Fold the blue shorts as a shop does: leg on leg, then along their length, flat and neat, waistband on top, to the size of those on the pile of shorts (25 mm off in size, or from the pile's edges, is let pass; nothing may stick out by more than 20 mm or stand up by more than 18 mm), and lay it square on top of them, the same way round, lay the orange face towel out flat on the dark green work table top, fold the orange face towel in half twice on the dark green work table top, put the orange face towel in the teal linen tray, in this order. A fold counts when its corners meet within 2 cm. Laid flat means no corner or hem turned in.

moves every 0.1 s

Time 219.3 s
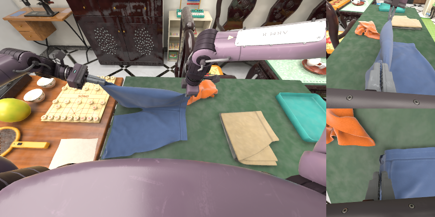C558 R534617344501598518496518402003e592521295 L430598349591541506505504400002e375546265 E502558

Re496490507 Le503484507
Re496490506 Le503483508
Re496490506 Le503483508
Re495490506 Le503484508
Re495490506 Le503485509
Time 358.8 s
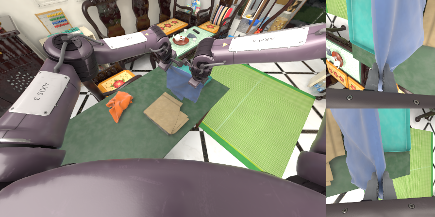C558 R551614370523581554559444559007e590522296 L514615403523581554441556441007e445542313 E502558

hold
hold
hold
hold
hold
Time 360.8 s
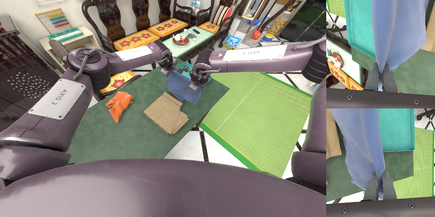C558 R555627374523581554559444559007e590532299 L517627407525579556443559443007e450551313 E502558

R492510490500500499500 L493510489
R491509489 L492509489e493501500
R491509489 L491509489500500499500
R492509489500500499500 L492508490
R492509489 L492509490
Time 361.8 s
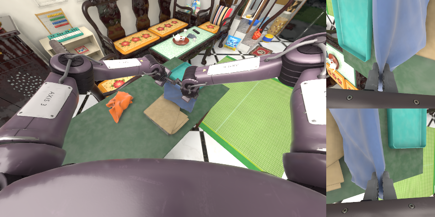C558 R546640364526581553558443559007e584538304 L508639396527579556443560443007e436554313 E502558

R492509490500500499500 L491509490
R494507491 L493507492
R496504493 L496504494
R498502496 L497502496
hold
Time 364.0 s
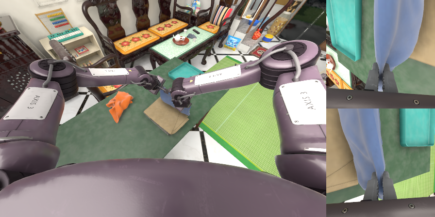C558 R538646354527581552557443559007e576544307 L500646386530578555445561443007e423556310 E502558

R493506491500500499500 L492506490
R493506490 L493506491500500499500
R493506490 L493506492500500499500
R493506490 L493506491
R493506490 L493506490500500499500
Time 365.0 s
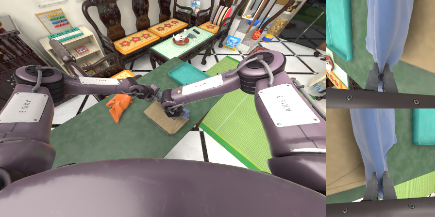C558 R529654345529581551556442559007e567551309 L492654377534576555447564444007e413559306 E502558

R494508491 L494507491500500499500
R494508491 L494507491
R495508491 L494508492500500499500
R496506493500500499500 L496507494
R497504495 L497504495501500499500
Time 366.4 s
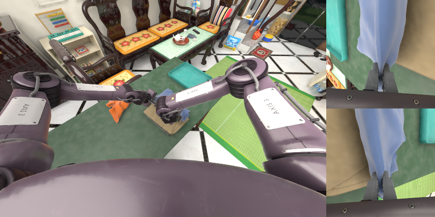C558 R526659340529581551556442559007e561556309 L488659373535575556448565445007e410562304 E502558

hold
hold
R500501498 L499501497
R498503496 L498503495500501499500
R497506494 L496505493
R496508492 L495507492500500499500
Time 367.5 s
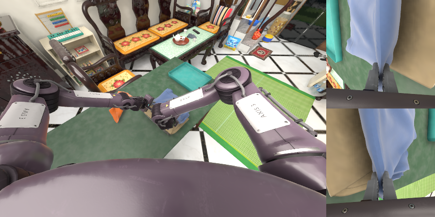C558 R522667335531580551556442559007e556562309 L484667368539574555449567446007e406566301 E502558

R496509492 L495509492
R495509491 L496509492501500499500
R495509491 L495509491501500498500e495511494
R495508492500500499500 L495508492
R494507492 L495509491500501498500e495512493
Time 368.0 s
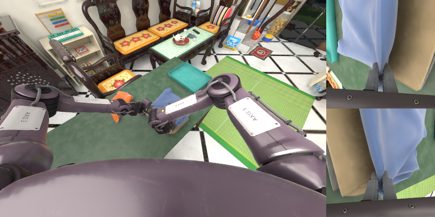C558 R519672332531580551555441559007e551567307 L481672364541572556451569446007e404569298 E502558

R495508491500500499500e488506497 L494509492500501498500
R496508491 L494509490500501498500
R495508491500500499500 L495508491
R495509491 L494509492501500499500
R495509491 L494509492
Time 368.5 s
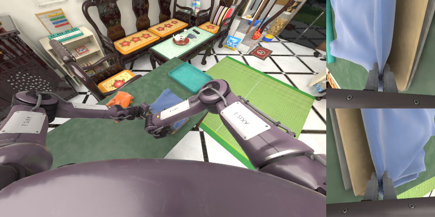C558 R516677327533580551555440559007e545571306 L478678360544571555453571447007e402573295 E502558

R495508491 L494508492
R496506493 L495506494
R497505494 L496506494499500500500
R498504495
hold
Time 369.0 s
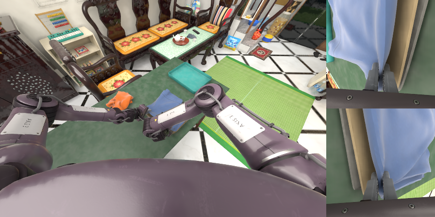C558 R514680325533579551554440558008e542574304 L476680359545570556454572448007e401574294 E502558

hold
hold
L497503495
R498500496 L497502495
R497499495 L497502494
R497499495 L496501494e497502496
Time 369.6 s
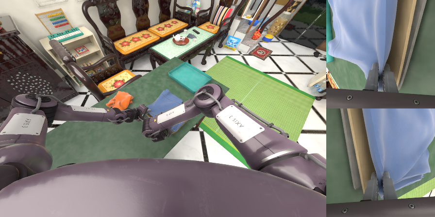C558 R513680325533579551554440558008e542574304 L476680358545570556454572448007e400574294 E502558

R497499495 L496500494
R497498496 L496499495e496503495
R498498496 L497499496
L498499497499500501504
L499499498
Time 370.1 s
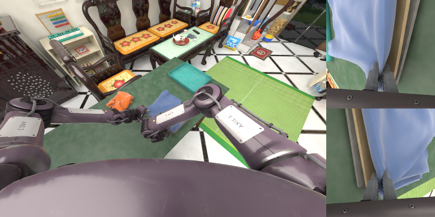C558 R512679324533580551554440559008e541574304 L474679356545570555454571447007e398575291 E502558

R501500498500500500507 L500500498500500501507
hold
hold
hold
hold
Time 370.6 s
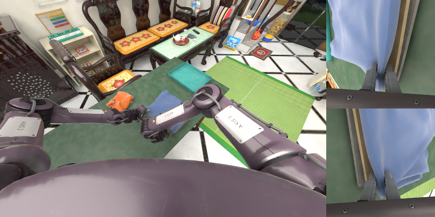C558 R512679323533580551554440559015e541575304 L474679356544570556453571447014e398575291 E502558

hold
R501499500500500501507 L500500499500501500508
hold
hold
hold
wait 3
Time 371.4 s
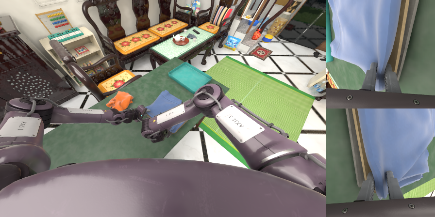C558 R512679324532580551555441559022e542574304 L474679356545570555453571448014e398575291 E502558

hold
hold
L499502497499500501500
hold
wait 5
R499498497 L498500496
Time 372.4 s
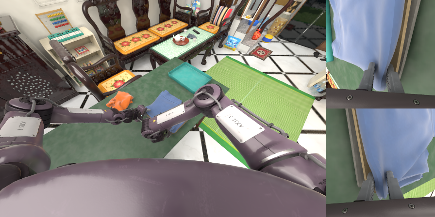C558 R512679324532580551555440559022e542574304 L474679357545570555454571448020e398575291 E502558

R497497495 L496499493
R494496492499500500500 L494498491
R492496490 L493496490
R491495489 L493494490
R492494489499500501500 L493494490
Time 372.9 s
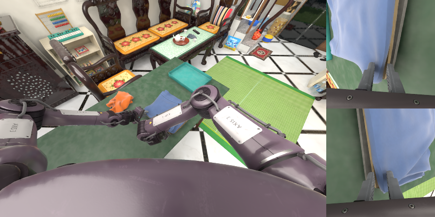C558 R509678320532580550555441559022e539575303 L471678352545571555453571447022e394573288 E502558

R494493490 L493493491500500501500
R495492491499500501500 L494492491499500501500
R494492491498500502500e496492502 L495491491498500501500
R494491491497500502500 L495490492
R495490492498500501500e495489502 L495489492499500501500
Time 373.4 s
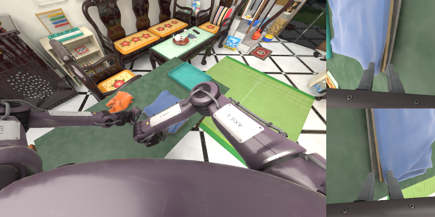C558 R505673315530583547556445562022e538572304 L467673348544572554452569446022e389569284 E502558

R496491492498501501500 L495490491498500502500
R496492493498500501500e497492501 L496491493
R497494495499500501500 L497494495
L499497497
hold
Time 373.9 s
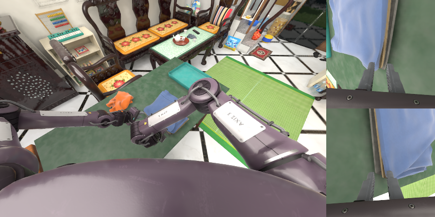C558 R503670313529585545557447563022e536568304 L465670345542574552451567445022e387566282 E502558

L501499500500500501500
hold
L501499499500500500500
R501498499499500501500 L501498498
R503493500498502503500e504488504 L500493496499501502500
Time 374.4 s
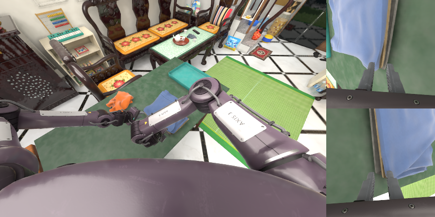C558 R503670313528585544558449563022e537568304 L465670345542575552450567444022e387566282 E502558

R505488502498505505500e508478507 L500488495498502505500
R509482505496509507500e519473510 L499481493496503509500
R511477507494511510500e528466511 L498477490495504511500
R511473508494512511500e529460509 L498474489495505512500
R511472507494512511500e532465506 L499474488494505512500
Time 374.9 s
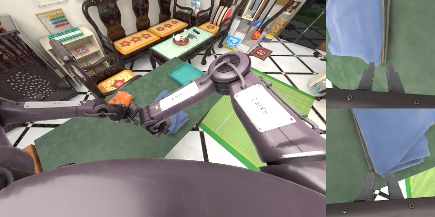C558 R507659316522592533574462555022e547551309 L464660341533584544437554444022e385558281 E502558

R511475505493512510500 L497476489494505512500
R514478503493512510500 L497478490495505512505
R517482502496514508500 L497481491496506509500
R519485500499516504500 L497485493497508506503
R520488499500517503500 L496488494497509504500
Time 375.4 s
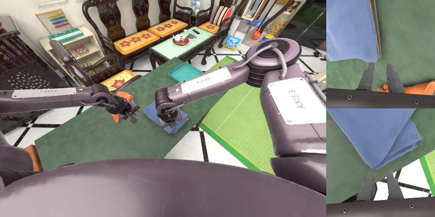C558 R515648318514597520592480533022e566543309 L461649336521592533422536450023e385552284 E502558

R521490498500517503500 L495490495497509504504
R522492497499517502500 L496491495498510504500
R523493497499517502500 L497491495498510504500
R523492497500517503500e520489493 L496491496498509504503e502491503
R522491497500517503500e518483492 L495491496497509504503
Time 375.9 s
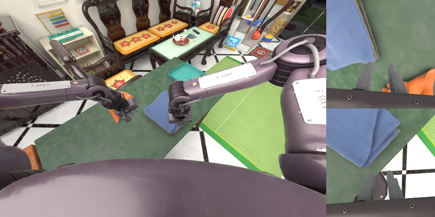C558 R526644317514598515599485505022e580540306 L459644334520594526412529462028e385547283 E502558

R522490496499516503500 L495490496497509504500
R521491495499516503500 L495491496498509504500
R522491496500517503500 L495491496498510504500
R521492497500517503500 L495492495498510504503
R521492496499517503500 L495491495498509504500
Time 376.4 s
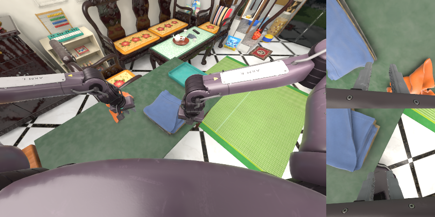C558 R537639315512599510596491474022e593536300 L455639333517597519405521477032e385544283 E502558

R522491496499517502500e522496486 L495492495497509504500
R522491496500517502500 L496491496498509504500
R522491496500517503500 L496490496498509504500
R522491496499517503500 L495490496498509504500
R522491496499516503500 L495490496497509504504e504491504
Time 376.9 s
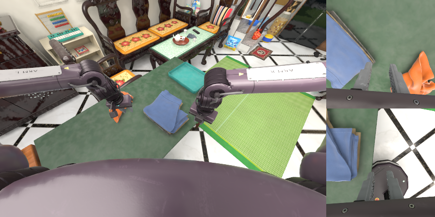C558 R550633314509599505581495441022e606535291 L452634331512599511401513495032e386540284 E502558

R521491497500516503500 L494490496497509504500
R521491497500517502500 L494490496498509504505
R522491496499517502500e517499480 L494491496498509504500
R521491497499517503500 L494491496498509504500
R521491497500517503500 L494491495498510504500
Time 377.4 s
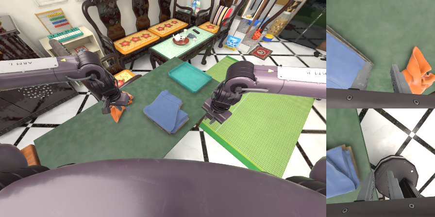C558 R561628313505600502558499419022e617535278 L449628329506600505401505512037e387536284 E502558

R521492497500517503500 L494491495497510504503
R521492497499517503500 L495491495497509504500
R520491498499516502500 L495491495498508503500
R515492498500513502500 L495493496498507503500
R510495497500509501500 L496495497499506502500
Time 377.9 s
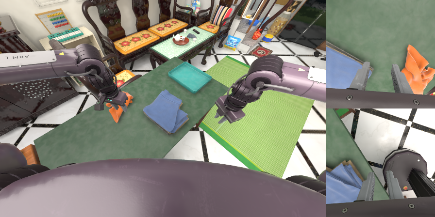C558 R571624312500600500533500406022e625538266 L446624327500600500404500528040e388533285 E502558

R505497498500505500500 L497497497
hold
R500499499500500500500
hold
R500500499
hold
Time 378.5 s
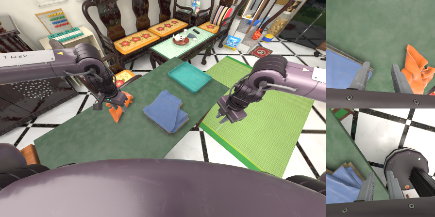C558 R572624312500600500530500405022e626538264 L445624327500600500404500529040e388533285 E502558

B500499503
B502494511
B505488523
B507481535
B509476545
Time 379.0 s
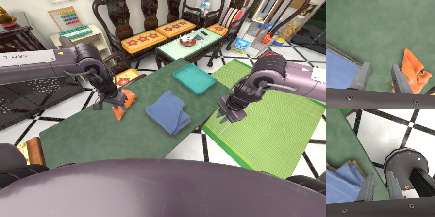C558 R572624312500600500530500405022e626538262 L446624327500600500404500529040e389533287 E502558

B511471554
B513467563
B515464569
B516462574
B516461576
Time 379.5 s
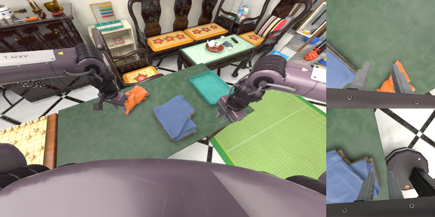C558 R572624312500600500530500405022e625538260 L445624327500600500404500529040e388533288 E502558

B516460576
B516461574
B515463571
B514466566
B512469559
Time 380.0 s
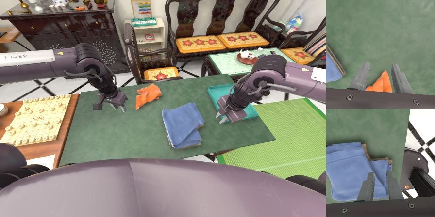C558 R572624312500600500530500405022e625538261 L445624327500600500404500529040e387533287 E502558

B510474550
B508479540
B506485529
B503491517
hold
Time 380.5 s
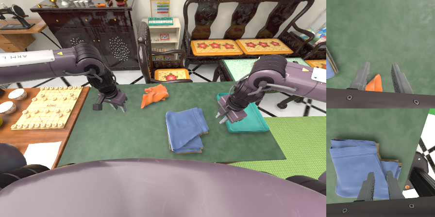C558 R572624311500600500530500405022e625538264 L445624327500600500404500529040e387533285 E502558

hold
B500500500
R499502499 L499502499
R500509500e499509503 L500509500e502509502
R501517500e499517502 L501517500e502518502
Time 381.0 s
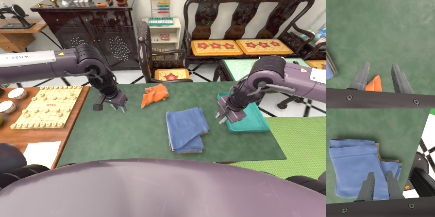C558 R572624312500600500530500405022e626537265 L445624327500600500404500529040e388532285 E502558

R500523499e499522502 L501522499e501523502
R500524499e499522503 L500524499e501523502
R500523499e499521503 L499524498e501522502
R499520499e499520502 L499520498e501519502
R499517499e499518502 L500518499e501518501
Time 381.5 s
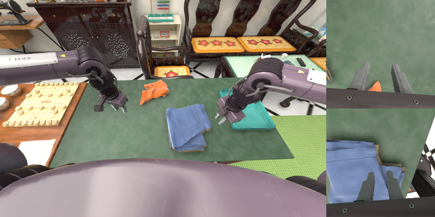C558 R572626312500600500530500405022e626538265 L445626327500600500404500529040e388533286 E502558

R500519498e499519502 L500519499e501520501
R500519499e499520502 L500519499e501520501
R500518499e499520502 L500518499e501520501
R500513499e499518501 L500513499e501518500
R500506499 L499506499
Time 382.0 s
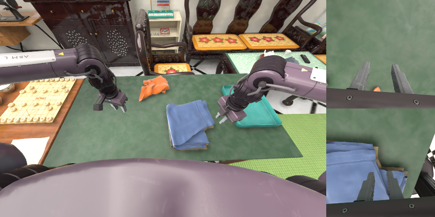C558 R572624312500600500530500405022e626537265 L445624327500600500404500529040e388532285 E502558

R500501499
hold
hold
hold
R498503508501501500497
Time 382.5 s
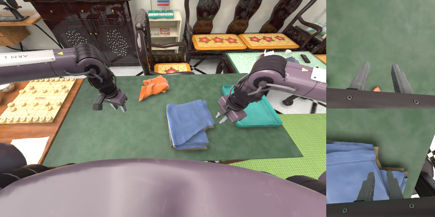C558 R572624312500600500530500405022e626538265 L445624327500600500404500529040e388533285 E502558

R497506519502503499491e490492517
R497510530503505499500 L500500499
R496513539505506498487
R495515542505506498500
R495514542505506499493e480499529
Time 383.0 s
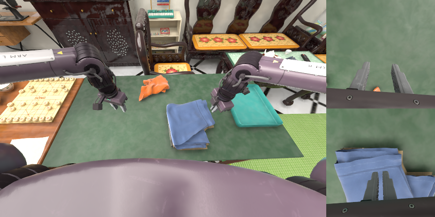C558 R570631332503600507521506402001e619536277 L445624327500600500404500529040e388533285 E502558

R496513541505506499500
R496513539505506498500
R495516535504504499500
R494519529503502500500
R495522522
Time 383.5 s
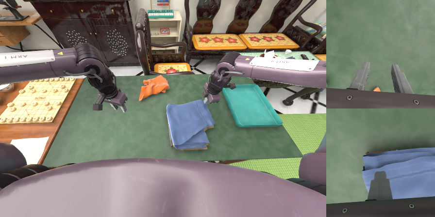C558 R567640351505599513513512402000e608539290 L445624327500600500404500529040e388533285 E502558

R495523517
R497520510
R498515504
R499512500
R500510499e494504505
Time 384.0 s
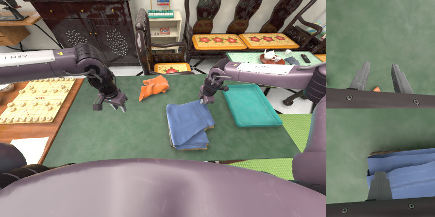C558 R566650355505599513514512402000e603545295 L445624327500600500404500529040e388533285 E502558

R500510498
R499510499
R500511499
R500510500
R500508499
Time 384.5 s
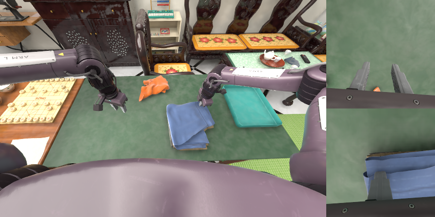C558 R566656356505599513514512402000e601548296 L445625327500600500404500529040e388533285 E502558

R500507499
R500508499
hold
hold
hold
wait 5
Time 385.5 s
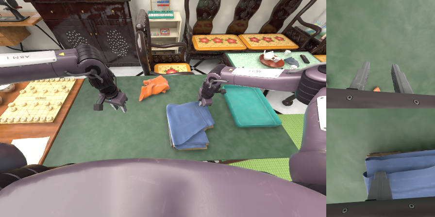C558 R566656356505599513514512402000e601548297 L445625327500600500404500529040e389533286 E502558

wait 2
R500504499
R500500499
R500494499500501500500
R500488499
R500483498
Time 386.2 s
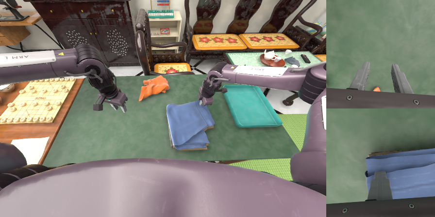C558 R566652355506599513513512402000e602546296 L445625327500600500404500529040e388533285 E502558

R501480495
R505478490
R508477486
R508480487e509488490
R505485490
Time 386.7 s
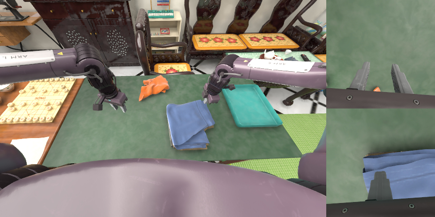C558 R568641351505599513513512402000e607540290 L445624327500600500404500529040e388533285 E502558

R502492494
hold
hold
hold
B500501500
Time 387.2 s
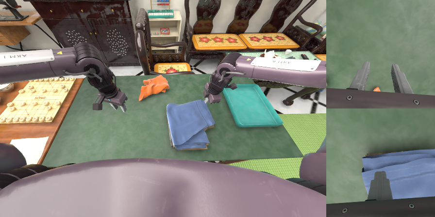C558 R569639350505599513513512402000e608538289 L445624327500600500404500529040e388533285 E502558

B502507500
B506520500
B510533499
B513544499
B515552500
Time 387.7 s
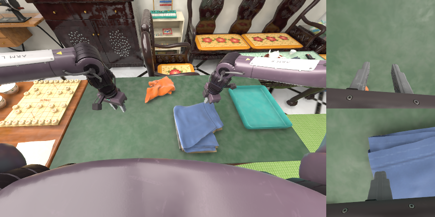C558 R568639350505599513513512402000e610538289 L444624327500600500404500529040e390533284 E502558

B516556500
B515554499
B514549499
B511541499
B508529499
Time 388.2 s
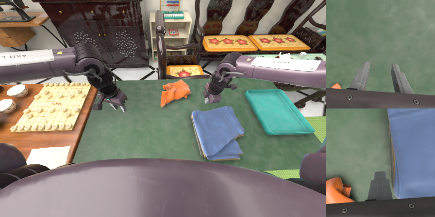C558 R570639349506599513513512402000e611538288 L446624326501600500404501529040e391533284 E502558

B504515499
hold
hold
hold
hold
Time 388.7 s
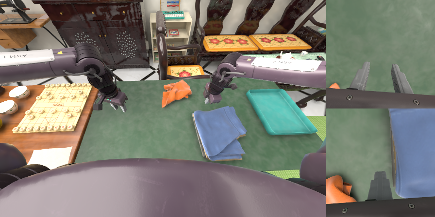C558 R569639350505599513513512402000e608538289 L445623327500600500404500529040e387533285 E502558

hold
hold
hold
hold
hold
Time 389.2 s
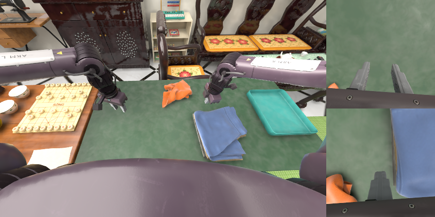C558 R569639350506599513513512402000e608538289 L445624327500600500404500529040e388533285 E502558

hold
R498498502501498499514 L503500500500496500500
R496497505501495499508 L506501501500492500500
R494496508501493498500 L509502502500487500500
R493495510502492498511 L512502503500483500500
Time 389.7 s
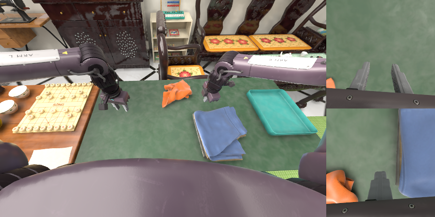C558 R567638353507599515521513403000e607538291 L448624328500600500401500514040e390533287 E502558

R493494512503491498500 L513502504500482500500e513493512
R493494511503490497511 L513502504500482500500
R493494510502490497500 L513501504501482500500e513496512
R493495511502490498513 L513501503500482500500
R492495511503490498500 L513501504500482500500
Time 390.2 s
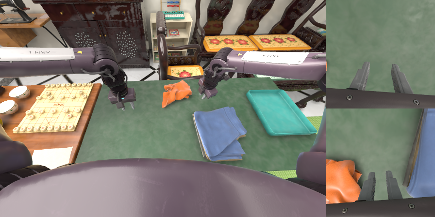C558 R563636359508598521539516409019e602536294 L456626330500600500402500480040e396532293 E502558

R492495510503490497505 L513502503500482500500
R493494511502491497500 L513501503500482500500
R493494512502491497504 L513502503500482500500
R493495512503490498500 L513502503501482500500
R493495511503490498504 L512502504501482500500
